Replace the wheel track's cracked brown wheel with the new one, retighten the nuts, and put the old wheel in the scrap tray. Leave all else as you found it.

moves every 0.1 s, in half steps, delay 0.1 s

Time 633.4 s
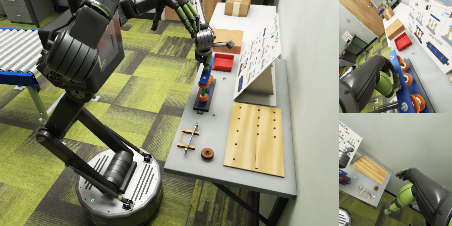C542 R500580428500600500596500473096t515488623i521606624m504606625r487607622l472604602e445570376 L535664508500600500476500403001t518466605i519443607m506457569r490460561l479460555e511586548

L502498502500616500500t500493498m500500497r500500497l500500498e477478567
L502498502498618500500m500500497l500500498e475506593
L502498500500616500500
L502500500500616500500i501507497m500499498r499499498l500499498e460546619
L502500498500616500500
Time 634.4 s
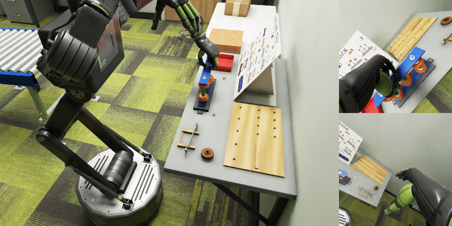C542 R500580428500600500596500473096t515488623i521606624m504606625r487607622l472604602e446570376 L537664507500600501421499561002t517466606i519443607m507455563r490458556l478458551e493592590

L498500498500562500500e496522512
L498500498498562498500e503544509
L498498498498566498500e507554505
L498498498500570500500e515556496
L496500497500572500500e525558482
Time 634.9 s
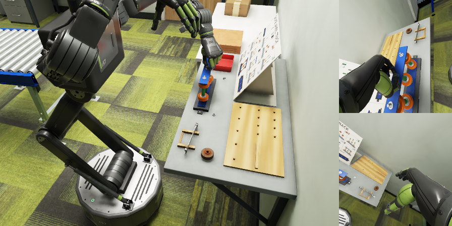C542 R500580428500600500596500473096t515488623i521606624m504606625r487607622l472604602e445570376 L537664507500600500469500595002t517466606i519443607m507455563r490458556l478458551e492599593

L496500497500580500500e533556469
L496500497502596500500
L494500497502610500500
L494500497500616500500
L494500497500618500500e554502405
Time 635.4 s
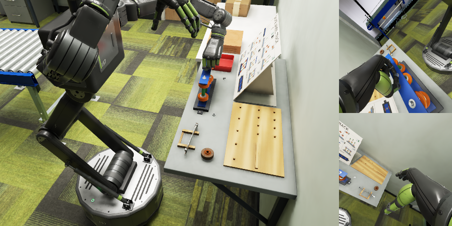C542 R500580428500600500596500473096t515488623i521606624m504606625r487607622l472604602e445570376 L536664506500600500552500585002t517466606i518443607m507455563r490458556l478458551e501611583

L492500499500618500500e549490401
L492500499502618498500e538488403
L492500501502618498500e529482410
L494500501504618499500e520462416
L493498503505618497500e512444427
